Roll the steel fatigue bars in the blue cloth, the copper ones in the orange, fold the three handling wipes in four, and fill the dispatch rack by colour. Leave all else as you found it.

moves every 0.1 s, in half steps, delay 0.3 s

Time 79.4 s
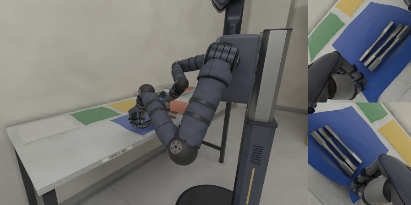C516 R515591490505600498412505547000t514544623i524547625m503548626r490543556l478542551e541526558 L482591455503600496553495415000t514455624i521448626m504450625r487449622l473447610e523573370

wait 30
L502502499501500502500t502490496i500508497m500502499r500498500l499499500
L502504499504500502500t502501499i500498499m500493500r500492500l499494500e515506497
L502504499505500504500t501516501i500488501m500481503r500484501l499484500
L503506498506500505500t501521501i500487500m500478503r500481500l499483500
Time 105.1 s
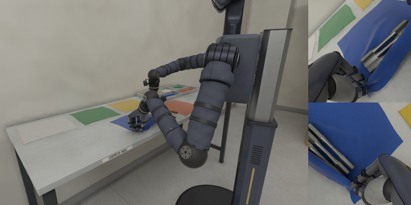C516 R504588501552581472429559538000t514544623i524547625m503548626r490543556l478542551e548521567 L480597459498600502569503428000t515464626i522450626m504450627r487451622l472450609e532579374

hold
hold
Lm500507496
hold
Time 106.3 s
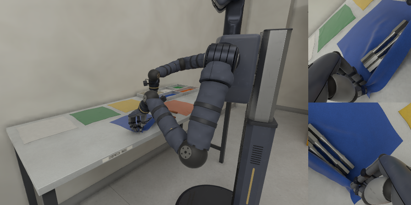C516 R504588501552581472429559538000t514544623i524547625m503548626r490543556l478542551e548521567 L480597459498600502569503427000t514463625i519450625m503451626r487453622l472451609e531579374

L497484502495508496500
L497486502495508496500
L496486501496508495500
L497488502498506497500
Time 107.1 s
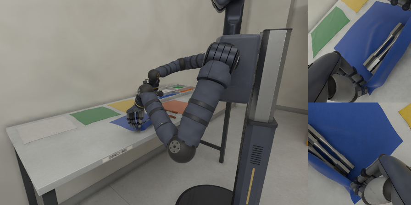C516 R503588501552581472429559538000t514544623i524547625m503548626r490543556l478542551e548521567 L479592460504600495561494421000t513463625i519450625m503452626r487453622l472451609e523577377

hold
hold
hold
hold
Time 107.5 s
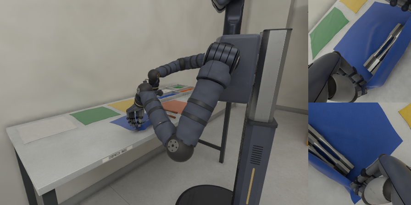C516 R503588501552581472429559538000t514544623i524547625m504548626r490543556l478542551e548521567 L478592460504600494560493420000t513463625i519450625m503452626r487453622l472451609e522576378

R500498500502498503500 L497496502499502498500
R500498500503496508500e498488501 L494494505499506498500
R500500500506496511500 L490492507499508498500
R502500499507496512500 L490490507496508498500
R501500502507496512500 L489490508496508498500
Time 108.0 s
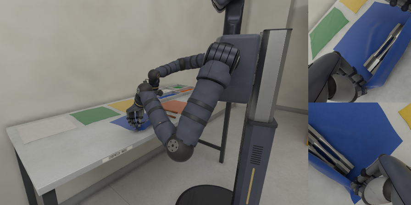C516 R503588501551581473428558538000t514544623i524547625m504548626r490543556l478542551e548521567 L478591460504600494559493420000t513463625i519450625m503452626r487453622l472451609e521576378

R501500502506494515500 L489492508496508498500
R500500500506494515500 L490494510498508497500
R500500500507496512500 L488494511499508498500
R498500501508494514500 L488498511497508500500
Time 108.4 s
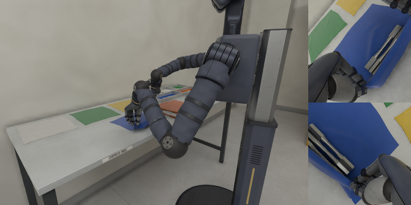C516 R503588502545587478422550538000t514544623i524547625m504548626r490543556l478542551e548519568 L476589461505600492554490417000t513463625i519450625m503452625r487453622l472451609e517575381

R498500501506494515500 L487500512496508498500
R498502504506494515500 L485500513496508498500
R498502504506494515500 L486500515497508500500
R496504505505496514500 L487502512499506498500
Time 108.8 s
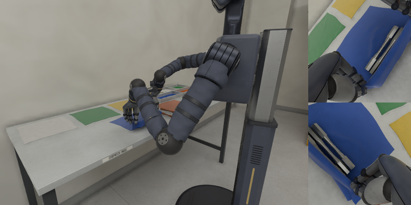C516 R503588502536592485416539537000t514544623i524547625m504548626r490543556l478542551e549519568 L474589464506599489549488414000t513463625i519450625m503452625r487453622l472451609e513573384

R496504505504498512500 L486502511499504498500
R495506504504498509500 L488502511
R495508504503500508500 L490506510498502501500
R495510506502500506500 L492510509
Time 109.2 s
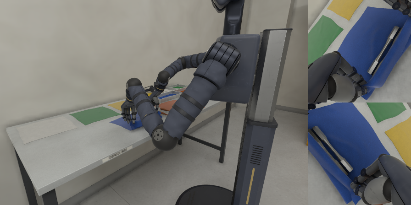C516 R502589503526596490410528535000t514544623i524547625m504548626r490543556l478542551e550519569 L471589466507599486544485411000t513463625i519450625m503452625r487453622l472451609e509572388

R495512506502500506500 L493512508499502498500
R496512505 L493512508
R496512505502500503500 L493514508
R495512504 L495512506
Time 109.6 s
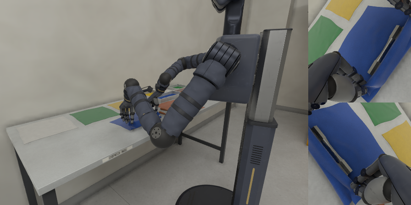C516 R500590504520598492409521535000t514544623i524547625m504548626r490543556l478542551e551520570 L468590469507599485542484411000t513463625i519450625m503452625r487453622l472451609e508571390

R495508504500500503500 L495510504
R497504502500500503500
hold
hold
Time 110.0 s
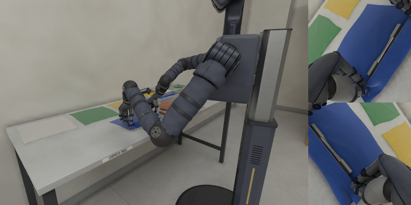C516 R499593506517598494408518535000t514544623i524547625m504548626r490543556l478542551e551522570 L467593470507599485542483411000t513463625i519450625m503452625r487453622l472451609e508571391

hold
hold
hold
hold
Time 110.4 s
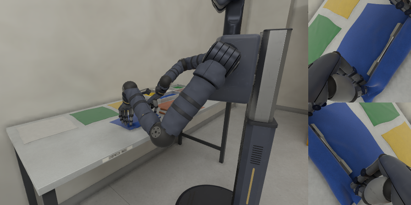C516 R499594506516598493408517535000t514544623i524547625m504548626r490543556l478542551e552522570 L466594470507599485542483411000t513463625i519450625m503452625r487453622l472451609e508571392

hold
hold
hold
hold
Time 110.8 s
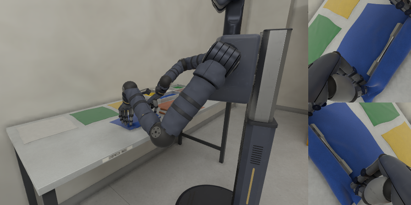C516 R499594506516598493408517535000t514544623i524547625m504548626r490543556l478542551e552522570 L466594470507599485542483411000t513463625i519450625m503452625r487453622l472451609e508571392

hold
L500500503t503480492i501512495m501504497r500499500l500499500
L498500504t503490496i502502499m501496500r500492501l499493501
L496498505t502506499i502487501m500485501r499480502l498481501
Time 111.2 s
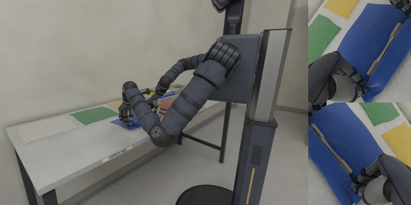C516 R499594506516598493408517535000t514544623i524547625m504548626r490543556l478542551e552522570 L466594470507599485542483411000t513463625i519450625m503452625r487453622l472451609e508571392

L496498505t501514499i501483500m500482500r499478501l499479501
L498498507t501517500i500480500m501485499r501487499l501486500
L498498507t500512500m501489499r501492498l501493499
L496494505t500504500i500493500l501495499
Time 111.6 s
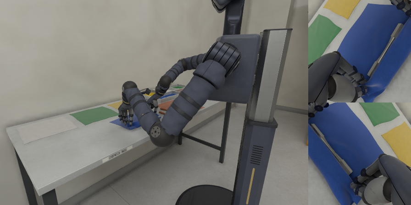C516 R499594506516598493408517535000t514544623i524547625m504548626r490543556l478542551e552522570 L466594471507599485542483411000t514462624i521448626m503447626r487445623l471444610e507571392

L495490504
L495486504501500502500
L497482502
L500480503504500502500
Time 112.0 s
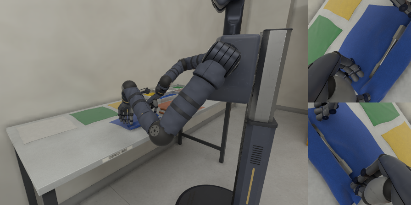C516 R499594506516598493408517535000t514544623i524547625m504548626r490543556l478542551e552522570 L465593472507599485542483411034t515478624i521429626m504430625r487429621l472428610e507571394

L501480502
L503482500504500502500
L505482504504500502500
L511482504506500501500
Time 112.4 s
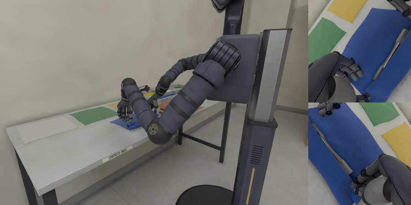C516 R499594506516598493408517535000t514544623i524547625m504548626r490543556l478542551e552522570 L464589473506599486542485410034t515478624i521428625m504429625r487428621l472426609e505570394

L514482505506500501500
L514484505504500502500
L511486504
L507492502501500502500
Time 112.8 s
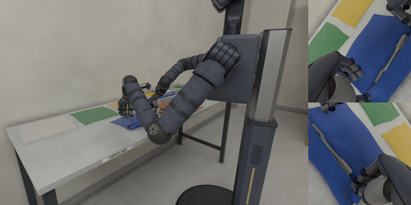C516 R499594506516598493408517535000t514544623i524547625m504548626r490543556l478542551e552522570 L466585474505599490542489410034t515478624i521428625m504429625r487428621l472426609e505570394

hold
hold
hold
R498500501t503511496i498496499m502493496r500500501l500499501
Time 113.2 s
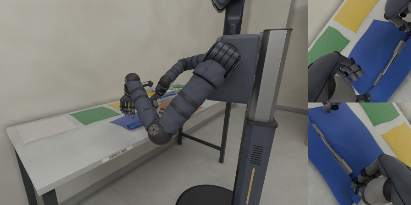C516 R499594506516598493408517535000t514544623i524547625m504548626r490543556l478542551e552522570 L468583475503600492542491410034t515478624i521428625m504429625r487428621l472426609e506570394

R497500502t502499499i500505501m502503499r500499502l501498502
R494500502t501485501i501515501m502517500r500499505l501499505
R494498502t499480502i500517501m500516499r500498505l500498505
R494498502t500483501i501517500m501517500r500499504l500499504
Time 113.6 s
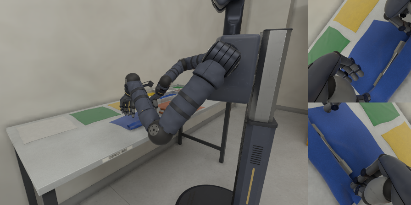C516 R498594506516598493408517535000t514544623i524548625m504548626r490543556l478542551e552522570 L468583475503600492542491410034t515478624i521428625m504429625r487428621l472426609e506570394

R494498502i499511499
R497494502t500497500r500500502l500500502e497490500
R497490502501500502500r500500502
R497486502502500503500i500501500r500500502
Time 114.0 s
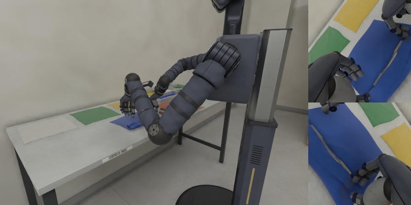C516 R497594507516598493408517536022t515527625i524564626m506565625r490541561l478539556e552522570 L468583475503600492542491410034t515478624i521428625m504429625r487428621l472426609e506570394

R498482501501500504500r500500502l501500501
R498480501502500506500l501500501
R500480500502500506500r500499501
R502480496503500508500r500499501
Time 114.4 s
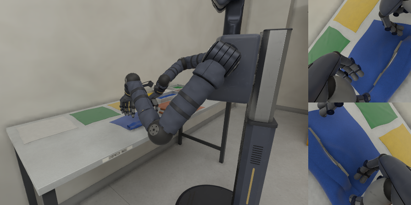C516 R496592507515599494408516536030t515524625i523569625m507569625r490541564l478539558e551520570 L468583475503600492542491410034t515478624i521428625m504429625r487428621l472426609e506570394

R505480494504500509500
R509480488504500509500
R514482485504500509500
R514484485506500511500
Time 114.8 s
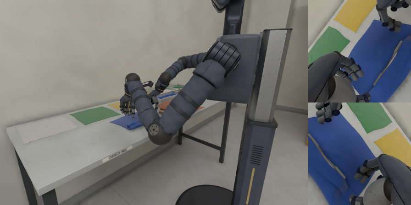C516 R496587507510599496407511536030t515524625i523569625m507569625r490541565l479539559e552519571 L468583475503600492542491410034t515478624i521428625m504429625r487428621l472426609e506570394

R510488487503500510500
R507492492
hold
hold
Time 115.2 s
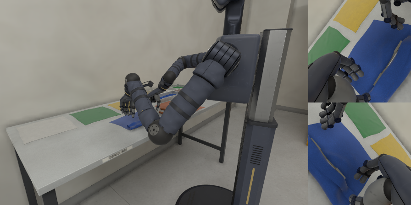C516 R498583504502600499407502536030t515524625i523569625m507569625r490540566l479539559e551519570 L468583475503600492542491410034t515478624i521428625m504429625r487428621l472426609e506570394

hold
Rt505502500i501504501m500501501
Rt528514498i502523500m500514504r500499505l500500501
Rt547534485i503549491m500539503r498509535l500499514
Rt547552469i502558479m498568487r494551554l492520540
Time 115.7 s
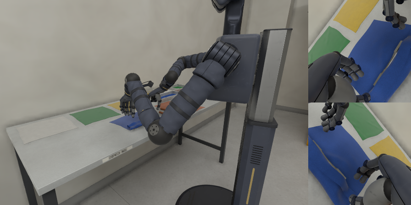C516 R499582504500600499407500536030t515524625i523569625m507569625r490540566l479539559e550519570 L468583475503600492542491410034t515478624i521428625m504429625r487428621l472426609e506570394

Rt522560457i501546476m498565476r493595532l483563538
Rt496549462i500527479m498542476r494595497l478581511
Rt486530476i500512489m499517486r498558477l487562487
R500500500i500506494m499507493l498528482
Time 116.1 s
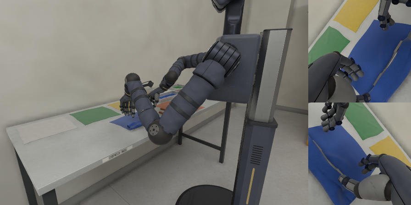C516 R499582504500600499407500536044t562554612i526615619m507609628r488549602l479539577e550519570 L468583475503600492542491410034t515478624i521428625m504429625r487428621l472426609e506570394

Rt494504498
Rt497502500r500503496l501503497 Lt504498500i500496500m500499501
Lt529484498i502477499m500488503r500495501
Rt499500501 Lt548464485i503454492m499458502r499478502l497491499
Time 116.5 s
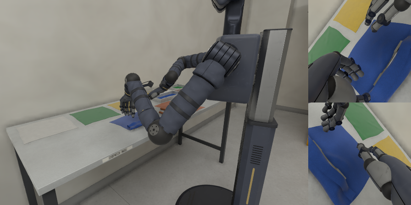C516 R499582504500600499407500536030t559602574i527642598m505652604r482644599l459620588e550519570 L468583475503600492542491410034t515478624i521428625m504429625r487428621l472426609e506570394

Rr500499501 Lt547446468i505444481m500438490r497454496l493478495
Lt520439456i504457477m500440480r496443483l490464487
Lt493449461i503476482m501459476r497456480l492466483
Lt485470478i501490491r498477484l495474481
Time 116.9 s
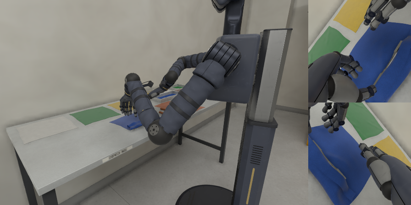C516 R499582504500600499407500536030t556604574i527643597m504654602r482646596l460623585e550519570 L468583475503600492542491410040t543464623i522405625m504413629r487421623l472424609e506570394

Lt490489492i501493493m500491491r499490491
Lt495497500r499492492l499494493
R505504494502500503500e492500493 L505502494504500502500
R512508486503498508500e491506492 L517508483511498504500r500497497
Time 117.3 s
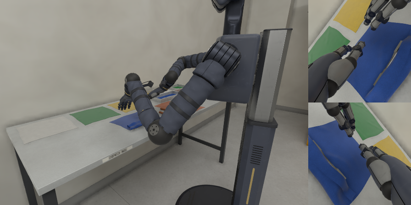C516 R499582504500600499407500536030t555604575i527643597m504654602r482645597l460623585e550519570 L468583475503600492542491410028t561399575i526361602m504350606r483363605l461384592e506570394

R519512479504498512500e489518486 L525512469518498507500
R524516472506498515500e484522482 L530516463522496509500
R526518468507496517500 L533518461523496511500
R528520467507496517500 L533520461521496512500
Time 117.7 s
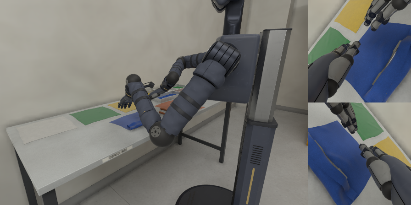C516 R500583502497600501407497535030t555604575i527643597m504654602r482645597l460623585e549519569 L469583473502600495543495410030t556396575i527357597m504347602r482355597l460378585e508572391

R526520471506498515500 L531520462520496510500e580512433
R524520472503498515500 L531522465519498509500e579506442
R523522473503500515500 L530522470516498508500
R519526476504500512500 L528524477513498508500
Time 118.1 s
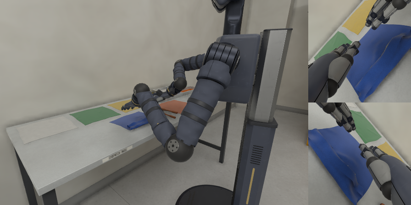C516 R505587496485599505407484533030t555604575i527643597m504654602r482645597l460623585e546525564 L476587466494599512545513412030t556396575i527357597m504347602r482355597l460378585e523576375

R518530477506500511500 L526528478509498506500
R516530478506500511500 L526532481509498506500
R516532478504500509500e489532466 L528534484509500506500
R515534479502500509500e492528469 L528534487508500504500
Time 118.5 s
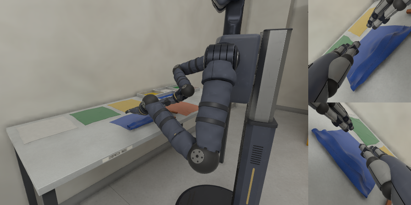C516 R509592490475596508409473532030t555604575i527643597m504654602r482645597l460623585e543533557 L482592460487596524545527415030t556396575i527357597m504347602r482355597l460378585e539576364

R513534480502500509500e501538472 L526534488508498504500
R511532482503500508500e515548479 L524532489508498504500
R511526484503500508500e521548485 L523528491507500502500
R512522486502500506500e519540486 L518524491504500502500
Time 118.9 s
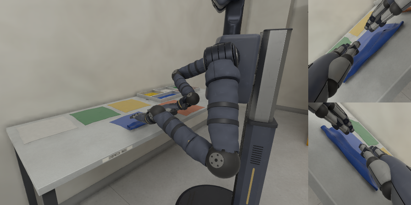C516 R512599486467594511411466531030t555604575i527643597m504654602r482645597l460623585e541541550 L488599456483594530545535418030t556396575i527357597m504347602r482355597l460378585e551574357

R507518490501500504500e513526490 L512518493504500502500
Re506510495 L505508496501500502500
hold
R501500502
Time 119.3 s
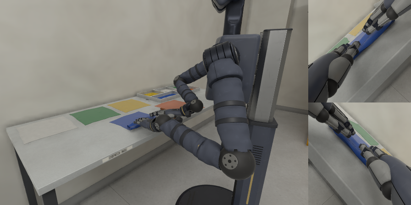C516 R515605482462592513413460530030t555604575i527643597m504654602r482645597l460623585e544550546 L492605454481592535544540420030t556396575i527357597m504347602r482355597l460378585e558572354

hold
hold
L501498502
hold
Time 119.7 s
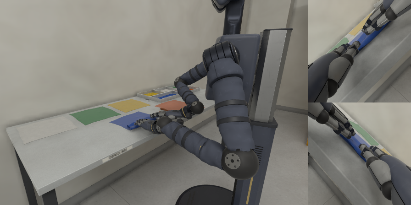C516 R515606482461591513414459530030t555604575i527643597m504654602r482645597l460623585e545552545 L493606454480591535544541420030t556396575i527357597m504347602r482355597l460378585e559571353

hold
hold
R498504501e507506502 L498504501
R497508502e514512505 L498508504
R496512505e516514508 L496510505
